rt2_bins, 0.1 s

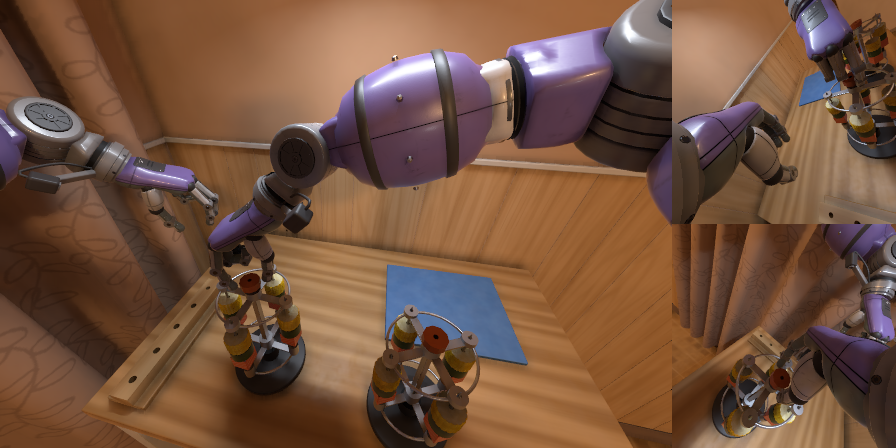R 386 136 239, 0 0 -100, 4 100 0, 19, tips 5 23 125, 25 70 126, 7 44 70, -10 41 63. L 514 276 262, 13 -10 -99, -36 92 -14, 39, tips 15 -20 124, 24 -74 125, 7 -74 125, -10 -40 66. Base. Camera 119 0 529, 82 0 -57, 0 -100 0

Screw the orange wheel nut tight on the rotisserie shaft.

0 128 128 128 128 128 128 236 129 130 128 128 126 128 128 128 128 128 128 128 128 128 128 128 128 128 152 128 128 128 128 128 128 128 128 128 128 128 128 128 128 128
